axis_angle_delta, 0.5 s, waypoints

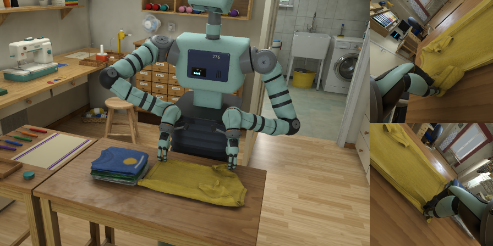R 354 -107 14, 2 0 -100, 100 -3 2, 0, tips 12 33 106, 20 42 105, 3 41 106. L 340 170 30, 0 0 -100, -94 -34 0, 0, tips 11 -31 106, 16 -44 106, 3 -42 106. Base. Camera 1459 247 689, -89 -22 -40, -26 96 5

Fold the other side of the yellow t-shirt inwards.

right position: 0.1 0.0 0.6; rotation: 0.14 0.99 0.00 1.2; thumb: 0.2 1.7 -0.6; index: -0.3 -1.1 -0.4; middle: 0.1 -0.5 -0.3
left position: 0.4 -0.2 1.1; rotation: -0.17 0.58 -0.80 1.9; thumb: 0.3 -1.9 -0.7; index: 0.0 1.2 -0.5; middle: 0.1 0.6 -0.4
